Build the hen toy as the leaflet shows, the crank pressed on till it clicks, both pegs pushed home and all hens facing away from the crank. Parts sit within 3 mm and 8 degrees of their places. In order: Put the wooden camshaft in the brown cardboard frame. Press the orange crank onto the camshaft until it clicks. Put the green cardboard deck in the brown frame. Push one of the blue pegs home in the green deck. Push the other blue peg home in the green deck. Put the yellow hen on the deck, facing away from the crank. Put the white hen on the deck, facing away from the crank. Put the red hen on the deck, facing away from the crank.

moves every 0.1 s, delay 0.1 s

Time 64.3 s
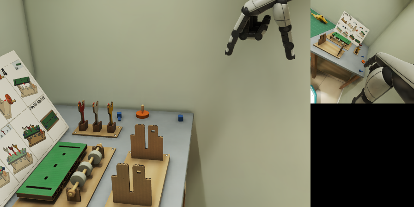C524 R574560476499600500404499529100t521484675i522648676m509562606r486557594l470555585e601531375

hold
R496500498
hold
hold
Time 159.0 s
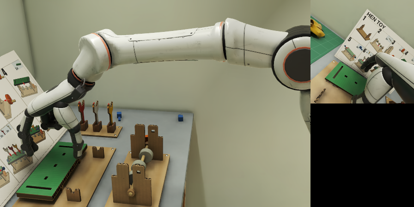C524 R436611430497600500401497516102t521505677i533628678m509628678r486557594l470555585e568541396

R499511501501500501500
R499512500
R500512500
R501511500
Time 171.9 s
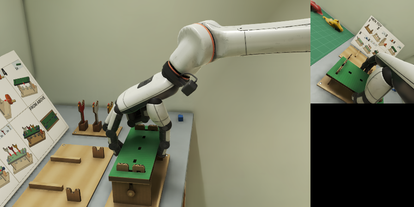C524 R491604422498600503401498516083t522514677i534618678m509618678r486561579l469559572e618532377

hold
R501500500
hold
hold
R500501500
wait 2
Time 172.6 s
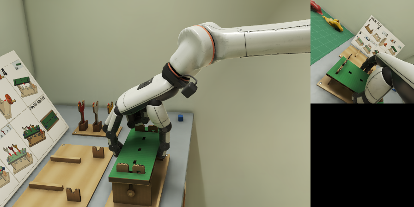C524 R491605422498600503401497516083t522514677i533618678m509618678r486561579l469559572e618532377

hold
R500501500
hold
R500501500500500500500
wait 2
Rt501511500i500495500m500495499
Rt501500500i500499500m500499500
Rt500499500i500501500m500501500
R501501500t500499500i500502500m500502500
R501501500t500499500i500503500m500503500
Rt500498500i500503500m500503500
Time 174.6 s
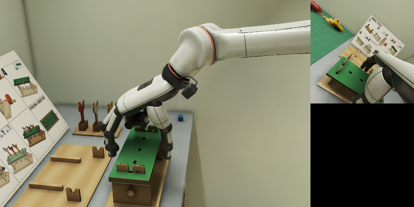C524 R491606422498600503401497516108t522501677i534631678m509631678r486557590l469556581e618532377

Rr500500503l501500503
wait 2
R500497500
R500491500e500491500
R501483500e501482500
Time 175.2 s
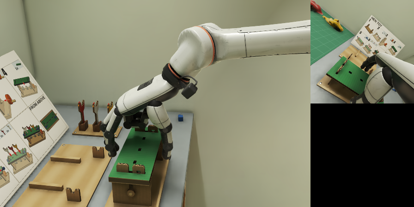C524 R491605422498600503401497516108t522501677i534631678m509631678r486557594l470556584e618532377

R501477501e501478500
R501475501e501479500
R500475500e500480500
R500480500e500480500
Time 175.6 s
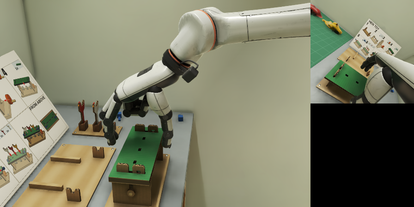C524 R491596422498600503401497516108t522501677i534631678m509631678r486557594l470556584e618524376

R500489500e500482500
hold
hold
hold
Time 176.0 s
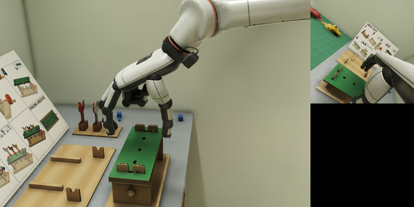C524 R491591422498600503401497516108t522501677i534631678m509631678r486557594l470556584e618517377

hold
hold
Ri500501501m500499500
Rt500496500i497506501m498481496
Rt500490500i493511500m498450475
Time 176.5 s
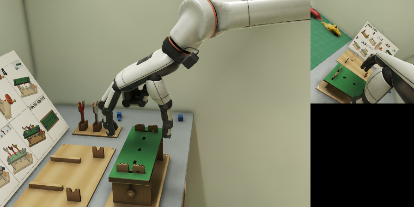C524 R491591422498600503401497516108t522501677i534631678m509631678r486557594l470556584e618517377

Rt500486499i491510499m499440448
Rt500488499i491511498m501454435
Rt500493498
Rt500497499
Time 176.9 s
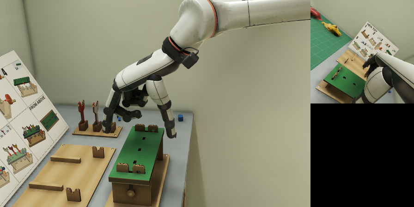C524 R491591422498600503401497516097t521487676i524644677m508567627r486557594l470556584e618517377

Rm500499495
hold
Rm500500499
hold
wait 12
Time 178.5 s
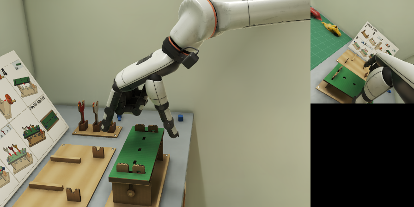C524 R491591422498600503401497516100t521484675i522648676m509562606r486557594l470556584e618517377

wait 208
R502499504501500500500t500505502i500494502
R503498507t500510502i500487502
R504498512502499500500t500515501i500483501
R505498516
R507498521502499500500t500507500i499491499
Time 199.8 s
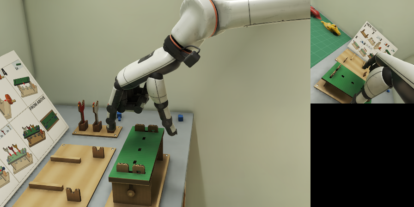C524 R492590425498600505401497515084t521493677i522635679m509562606r486557594l470556584e618517376

R509498523503498500500i499489500
R509498524504498500500t500501498i500486500
R509498526504499500500t500508499i500487500
R508497526504499500500t500511500i500487500
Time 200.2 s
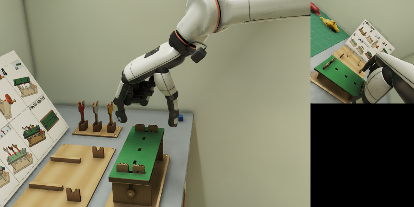C524 R495590435497600508401496513069t521500677i521621678m509562606r486557594l470556584e616517376

R508496526504498500500t500512500i500488500
R509497525504498499500t500512500i500488500
R510498525503499499500t500511500i500488500
R509497524503499500500t500511500i500489500
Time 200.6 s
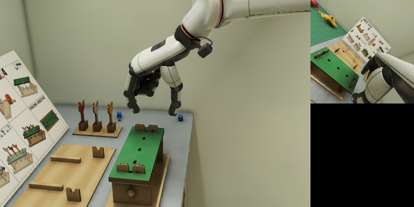C524 R498588446497599514401496510048t521514677i521605678m509562606r486557594l470556584e614517376

R509497524504499500500t500511500i500494500
R510500524504498500500t500511500i500495500
R510501525504498500500t500511500i500496500
R510502525504499500500t500511500
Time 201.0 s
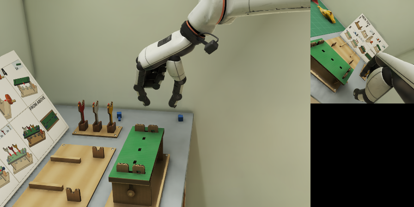C524 R502588457497598518400495507029t521528677i522596678m509562605r486557594l470556584e611517377

R509502524504499500500t500502499i500497499
R509503524504498499500t501507498i501491498m500500497r500500498l500500498
R510504524504498499500t500503500i499500500m500501500r499500500l500499500
R510505525503499500500t500504500i500498500m500500499l501500500
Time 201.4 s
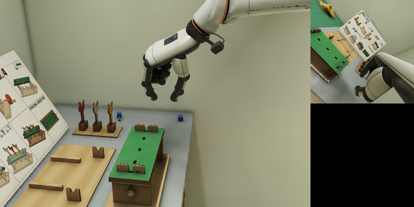C524 R506589468496597523400495504019t522536676i522591677m509562605r486557593l470556584e608516379

R509505525503499500500t500509498i500493498m500500497r500500497l501501498
R509507525503499500500t499501501i499502501m500500501r500500501l500500501
R509508523503499500500t500503500i500498500m500500501r501500500l500499500
R510509522503499500500t500496502i499507502m500500503r500500502l500499502
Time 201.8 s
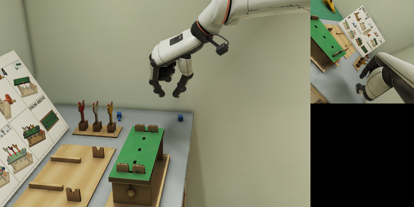C524 R510591479496596527400495502008t522544675i522586676m509562602r486557591l470556583e605516383

R510509522503499500500r500500501
R509510522503499500500m500500501
R510510523503499500500t500499500i500501500m499500501
R510510522503499500500
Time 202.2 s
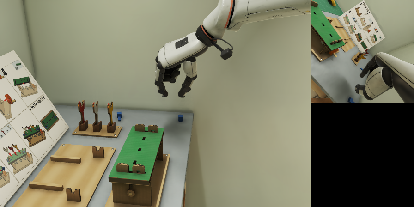C524 R514596490495595531400495500015t522541677i522592678m509562605r486557594l470555585e602516388

R509510522503499500500
R509512522503499500500i500501500
R509513521503499500500
R507515518503499500500i500501500
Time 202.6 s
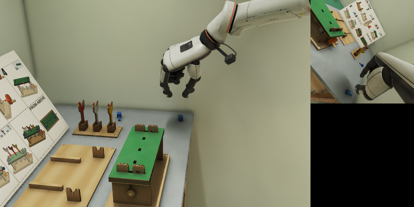C524 R518600500494594534400495498015t522541677i522592678m508562606r486557594l470555585e600517394

R505518516503499500500
R504522512m499500500
R503524509
R501522505i501501500
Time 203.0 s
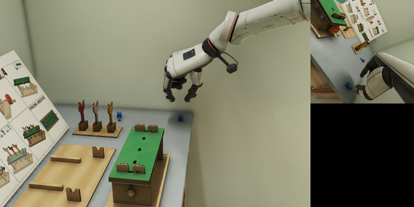C524 R520609507494593537400495496015t522541677i522592678m508562606r486557594l470555585e598518400

R501519503
R501516501m499500499
R501512500
R501508500i501500500
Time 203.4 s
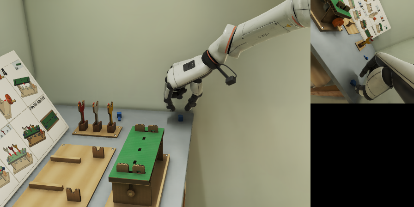C524 R521618509494593537400495496015t522541677i524592678m507562606r486557594l470555585e596519404

R501506500m499500500
R501504500
R501502500m499500500
Ri501501500
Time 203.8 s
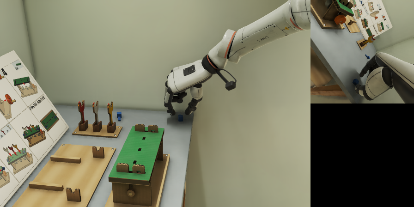C524 R521621509494593537400495496015t522541677i525592678m506562606r486557594l470555585e596520405

Rm499499500
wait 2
Rm499500500
hold
R500499499
Rm499500500
Ri501500500
hold
Rm499500500
Rt500495500i500504500
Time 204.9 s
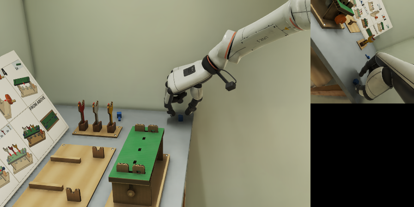C524 R521621509494593537400495496015t522541677i528592678m504562606r486557594l470555585e596520405

Rt500490500i499510500m499500500
R501500499t500490500i499510500m499500500
Rm498500500
hold
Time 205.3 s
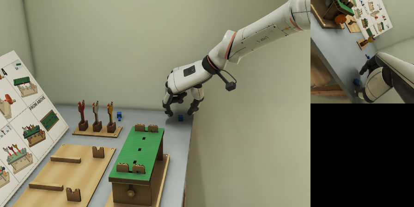C524 R521621509494593537400495496029t521531677i528602678m504562606r486557594l470555585e596520405

Ri500501500m499500500
hold
R500500499
R500501499i499499500
R500502499
R501502500
